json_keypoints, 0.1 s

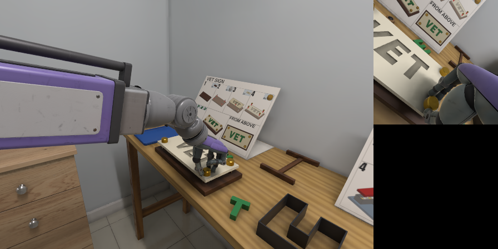R 658 32 67, 0 0 -100, 100 -3 0, 23, tips 15 28 122, 24 65 123, 6 67 123, -9 31 78, -18 32 70. Base. Camera 306 -305 391, 59 73 -36, 78 -62 2
{"arm": {"points": [657.3, 32.6, 187.1, 636.5, 33.1, 67.0, 679.1, 31.8, 67.2], "thumb": [15.1, 28.0, 122.4], "index": [23.8, 64.7, 123.2], "middle": [5.8, 66.5, 123.1], "ring": [-8.6, 31.4, 78.3], "little": [-18.4, 32.3, 70.2]}, "base": [0.0, 0.0, 0.000]}

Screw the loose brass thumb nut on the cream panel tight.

{"arm": {"points": [656.3, 32.3, 187.2, 644.6, 32.5, 67.1, 670.3, 31.9, 67.3], "thumb": [15.1, 28.0, 121.4], "index": [23.8, 60.2, 122.3], "middle": [5.8, 61.5, 123.1], "ring": [-8.6, 31.3, 78.0], "little": [-18.2, 32.4, 70.6]}, "base": [-0.1, 0.1, 0.000]}
